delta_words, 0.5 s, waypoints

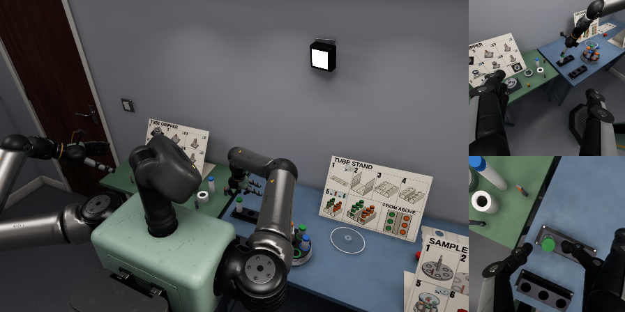R -15 951 1058, -2 94 34, 100 0 7, 47, tips 0 -33 145, 23 102 129, 0 31 147, -23 103 129. L -511 640 926, 73 54 43, 47 6 -88, 126, tips 0 76 145, 23 -74 147, 0 -74 147, -23 -74 147. Base. Camera 1092, -2 57 82, 100 4 0

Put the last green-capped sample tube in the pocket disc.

R right 2 down 18 near 2 close 9t500505500i500499500m500495500r500499501 L right 0 B500500500
